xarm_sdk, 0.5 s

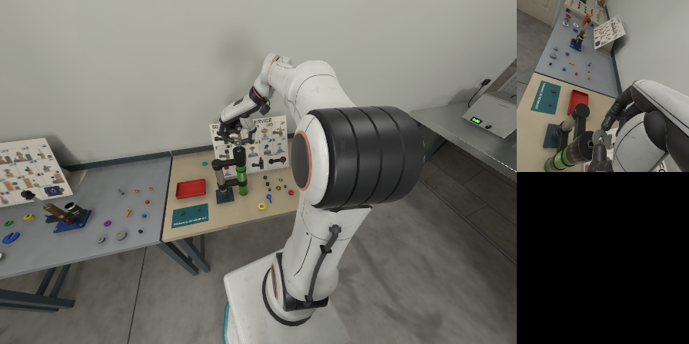R 553 -11 1090, 1 0 -100, 55 84 0, 14, tips 24 40 155, 25 87 157, 9 63 93, -15 59 83, -31 58 75. Base. Head -23 48. Camera 14 125 1521, 62 -26 -74, -39 -92 0
arm.set_servo_cartesian([552.6, -11.3, 1089.8, 179.9, 0.5, 146.7])
arm.set_gripper_position(86)
arm.move_thumb(24.0, 40.0, 155.2)
arm.move_index(25.3, 87.4, 157.1)
arm.move_middle(9.4, 62.6, 93.4)
arm.move_ring(-14.5, 59.2, 83.3)
arm.move_little(-30.7, 58.2, 75.2)
base.move(0.0, 0.0, 0.0)
head.move(-22.8, 47.5)

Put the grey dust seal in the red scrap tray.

arm.set_servo_cartesian([551.9, -11.8, 1107.9, 179.9, 0.4, 146.7])
arm.set_gripper_position(0)
arm.move_thumb(24.7, 44.3, 153.5)
arm.move_index(25.4, 83.8, 155.1)
arm.move_middle(9.4, 61.7, 93.8)
arm.move_ring(-14.3, 58.7, 83.5)
arm.move_little(-30.1, 58.0, 75.5)
